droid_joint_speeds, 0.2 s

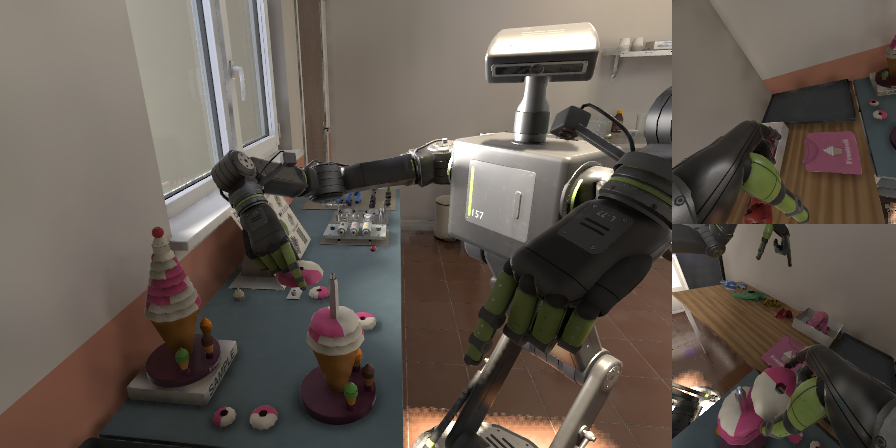R joints 82 22 -60 58 110 -92 -26, 529 -66 317, -41 12 -90, 28 96 0, 57, tips 16 -3 125, 15 94 126, 6 45 63, -10 43 56, -22 42 51. L joints 74 67 -33 101 83 -95 27, 473 353 416, -1 -18 -98, -100 8 0, 72, tips 15 12 123, 15 -106 124, 7 -43 74, -10 -40 66, -22 -40 59. Torso joints 450. Base. Camera 764 545 648, -43 -83 -35, -88 47 -4

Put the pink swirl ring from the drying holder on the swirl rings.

[0.13, -0.26, -0.05, -0.24, 0.07, -0.13, -0.14, 0.56, 0.000, 0.000, 0.000, 0.000, 0.000, 0.000, 0.000, 0.000, 0.000, 0.000, 0.000, 0.000, 0.000, 0.000, 0.000, 0.01, -0.01, 0.00, 0.00, 0.00, -0.01, 0.00, 0.26, 0.000, 0.000, 0.000, 0.000, 0.000, 0.000, 0.000, 0.000, 0.000, 0.000, 0.000, 0.000, 0.000, 0.000, 0.000, -0.002, 0.000, 0.000, 0.00]
